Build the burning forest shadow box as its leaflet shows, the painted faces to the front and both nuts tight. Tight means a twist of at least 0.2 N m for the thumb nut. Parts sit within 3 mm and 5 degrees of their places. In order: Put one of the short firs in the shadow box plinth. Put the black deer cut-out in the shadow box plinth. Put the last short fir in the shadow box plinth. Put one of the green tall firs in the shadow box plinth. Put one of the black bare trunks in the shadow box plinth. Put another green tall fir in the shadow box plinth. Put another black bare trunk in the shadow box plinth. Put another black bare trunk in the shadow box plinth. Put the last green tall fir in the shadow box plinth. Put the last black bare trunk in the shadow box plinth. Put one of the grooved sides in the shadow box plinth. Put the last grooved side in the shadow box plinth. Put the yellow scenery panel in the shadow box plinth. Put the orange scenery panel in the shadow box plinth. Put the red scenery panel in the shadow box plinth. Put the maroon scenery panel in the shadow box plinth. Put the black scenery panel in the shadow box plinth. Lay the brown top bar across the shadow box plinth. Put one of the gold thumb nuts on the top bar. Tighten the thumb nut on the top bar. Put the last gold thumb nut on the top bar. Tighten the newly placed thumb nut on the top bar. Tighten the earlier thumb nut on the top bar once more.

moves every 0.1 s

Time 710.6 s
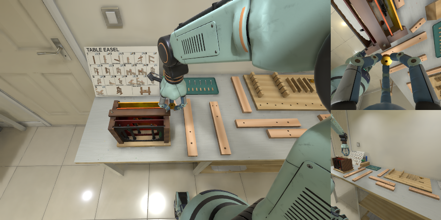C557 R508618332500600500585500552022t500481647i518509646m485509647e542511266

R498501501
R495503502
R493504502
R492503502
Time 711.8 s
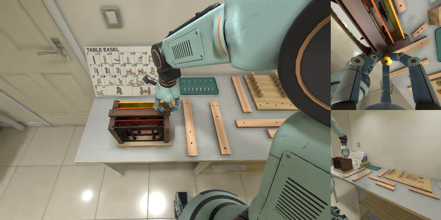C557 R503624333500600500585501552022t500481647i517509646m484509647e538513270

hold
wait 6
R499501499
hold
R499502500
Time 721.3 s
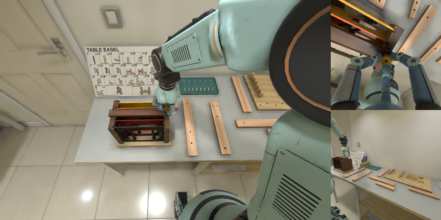C557 R503627333500600500600500492021t500481647i517509646m485508647e538514272

R500499500500515500500
R500499501500515500500
R500499500500515500500
R501499500500515500500
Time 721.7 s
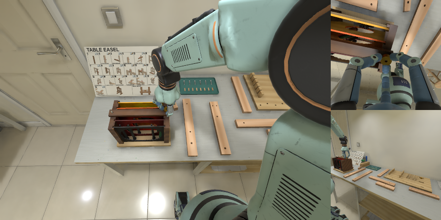C557 R503627333499600500595500469021t500481647i517509646m485508647e537514272

R501500500500515500500
R500499500500514499500
R500499500500508499500
hold
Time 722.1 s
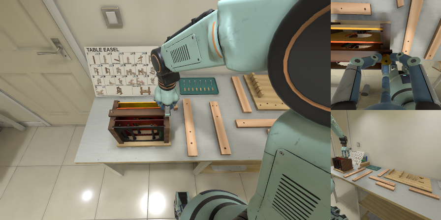C557 R502627333500600500588500452021t500481647i517509646m485508647e537514272

hold
R500500500t500505498i495497498m506497497
Rt500501500i499499500m501499500
Rt500498500i501501500m499501500
Rt500496500i503502500m497502500
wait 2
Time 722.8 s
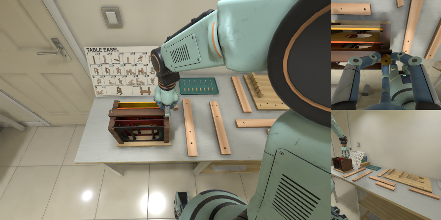C557 R502627333500600500588500452026t500478647i519510647m483510647e537514272

Ri500501500m498501500
Rm498501500
hold
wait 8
R500500500500496500500
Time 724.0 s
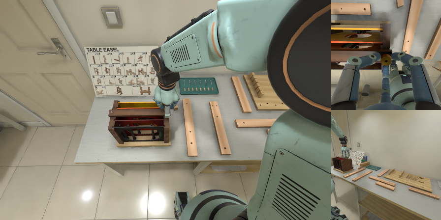C557 R502627333500600500588500453030t500477647i520512647m480511647e537514272

R500500500500485500500
R500500500500474500500
R501500500500470500500
R501500500500469500500
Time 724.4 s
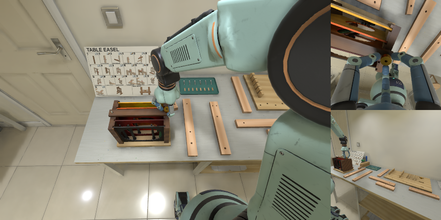C557 R503627333500600500599500483030t500477647i520512647m480511647e537514272

R500500501500469500500
R500500501500469500500
R500500500500470500500
R500500500500470500500
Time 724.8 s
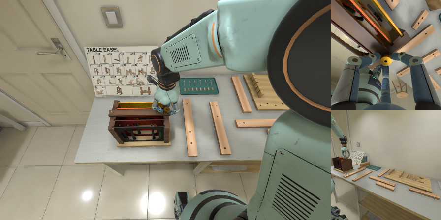C557 R503627333500600500596500529030t500477647i520512647m480511647e537514272

R500500500500469500500
R500500500500469500500
R501500500500470500500
R501500500500470500500
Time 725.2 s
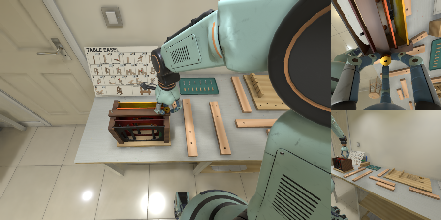C557 R503627334500600500568499573030t500477647i520512647m480511647e537514272

R500500500500469500500
R499500499500470500500
R499500499500469500500
R500500500500469500500
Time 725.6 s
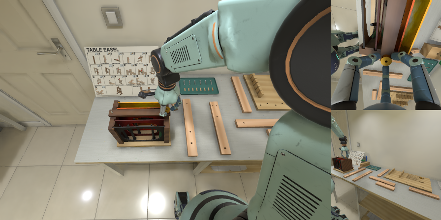C557 R502627333500600501528499596030t500477647i520512647m480511647e537514271

R501500501500469500500
R501500501500469500500
R500500500500469500500
R499500500500470500500
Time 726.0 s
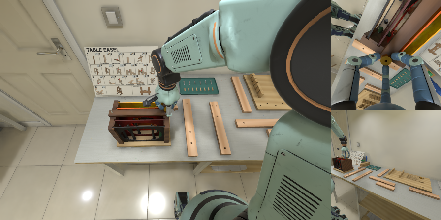C557 R503627334500600501482499598030t500477647i520512647m480511647e537514271

R499500500500469500500
R500500500500469500500
R500500499500470500500
R500500499500470500500
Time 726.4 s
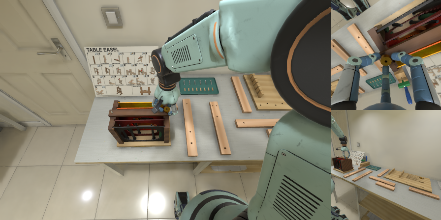C557 R502627333500600501445499584030t500477647i520512647m480511647e538514271

R500500500500469500500
R500500501500469500500
R500500501500473500500
R500500500500485500500
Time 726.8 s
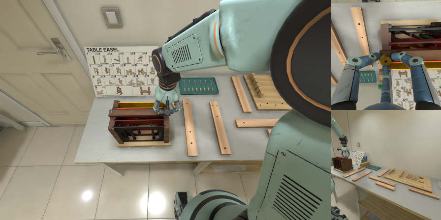C557 R502627334499600501414499551030t500477647i520512647m480511647e538514271

hold
hold
R500500500500500500500
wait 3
Rt500505500i496498500m505498500
hold
Rt500505500i496498500m505497500
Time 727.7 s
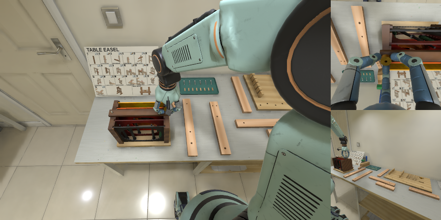C557 R502627333499600501412499548026t500479647i518511647m482511647e538514271

Rt500500499i496497500m505497500
Rt500503498i497498498m504498498
Rt500507497i493496496m508495496
Rt500509497i491495495m509495495
Rt500508497
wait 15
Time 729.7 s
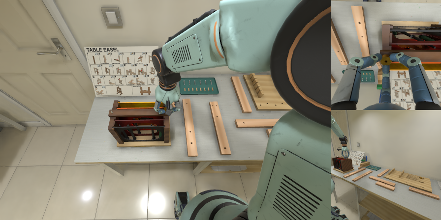C557 R502627333499600501412499548021t500481646i516509646m484509647e538514271

R500500500500505500500
R500500500500520500500
R500500500500533500500
R500500500500539500500t500505498i494498497m505495497
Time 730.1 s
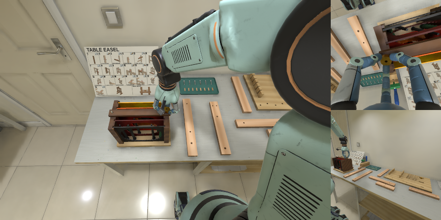C557 R502627334500600501434499575021t500481646i517509646m485510647e538514271

R500500500499540500500t500506498i493498497m506495497
R500500500499539500500i492497496m507495496
R500500500500539500500t500507497i491496496m508494495
R500500500500539500500
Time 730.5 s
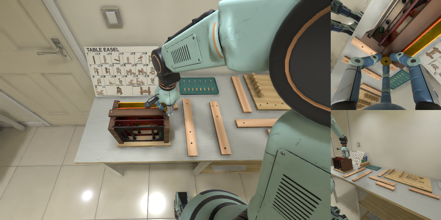C557 R503627333500600500487500599021t500481647i517509646m485510646e537514272

R500500500500540500500m507494496
R500500500500541500500
R500500500500539500500
R500500500500540500500
